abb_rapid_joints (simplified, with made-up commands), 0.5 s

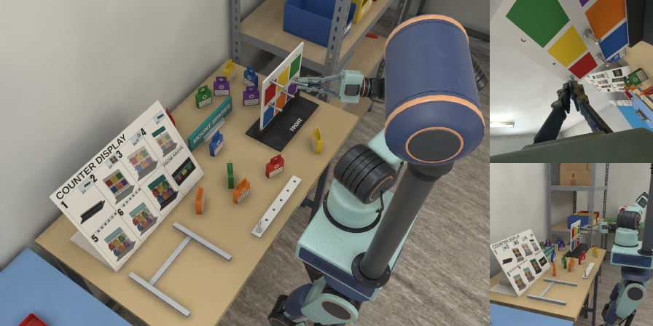R joints 109 70 40 96 45 77 -27, 361 -343 1052, 84 53 7, -17 39 -91, 6. Torso joints 416. Base. Camera -75 672 2018, 34 -52 -79, -84 -55 0
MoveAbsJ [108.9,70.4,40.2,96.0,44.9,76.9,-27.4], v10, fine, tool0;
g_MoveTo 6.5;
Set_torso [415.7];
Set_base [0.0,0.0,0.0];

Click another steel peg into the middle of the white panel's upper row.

MoveAbsJ [107.8,79.6,43.4,91.5,51.7,76.5,-29.2], v100, fine, tool0;
g_MoveTo 0.0;
Set_base [0.0,0.1,0.0];
